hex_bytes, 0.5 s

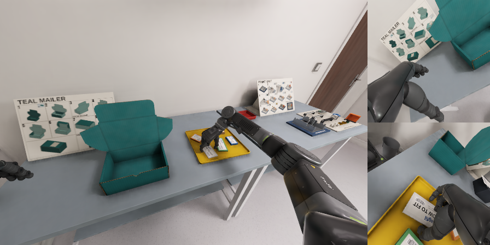R 151 489 492, 1 100 0, -94 1 -35, 45, tips 15 6 122, 15 87 121, 6 43 74, -10 40 66, -21 39 59. L -399 309 146, 0 100 0, 34 0 -94, 96, tips 15 12 123, 21 -106 124, 4 -106 125, -13 -107 122, -28 -104 102. Base. Head -20 29. Camera 504, 1 54 84, 100 -3 0

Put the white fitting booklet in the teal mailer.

7FB7FB88E800800800B0A80586877480B79F79E8008008008008008008008008008017FC801800800800000800800800800800800800800800800800800800800800800800800800800
